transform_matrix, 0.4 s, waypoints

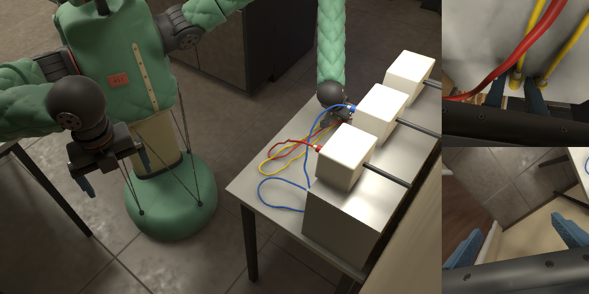R 727 -135 412, 0 0 -100, 0 100 0, 110. L 540 650 17, -12 48 -87, -97 -24 1, 30. Base. Camera 1216 -80 974, -62 22 -76, 44 89 -10
right matrix: -1.000 0.000 -0.002 0.727 0.000 1.000 -0.002 -0.135 0.002 -0.002 -1.000 0.412; gripper: 0.110
left matrix: 0.201 -0.972 -0.123 0.540 -0.843 -0.236 0.484 0.650 -0.499 0.006 -0.866 0.017; gripper: 0.030
base: 0.000 0.000 0.000

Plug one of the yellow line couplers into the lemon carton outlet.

left matrix: 0.193 -0.974 -0.119 0.539 -0.845 -0.227 0.484 0.650 -0.499 0.007 -0.867 0.017; gripper: 0.000
